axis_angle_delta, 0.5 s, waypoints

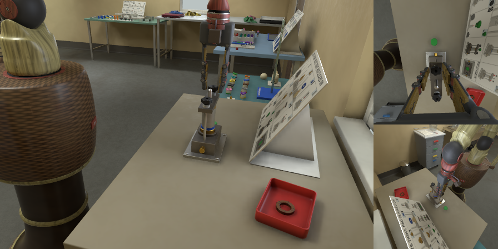R 606 -89 994, 0 0 -100, 96 -27 0, 38. Base. Camera 495 -913 1263, 4 89 -44, 100 -3 3

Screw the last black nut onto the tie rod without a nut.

position: 0.0 0.0 0.0; rotation: 0.00 0.00 1.00 69.2
base: 0.0 0.0 0.0
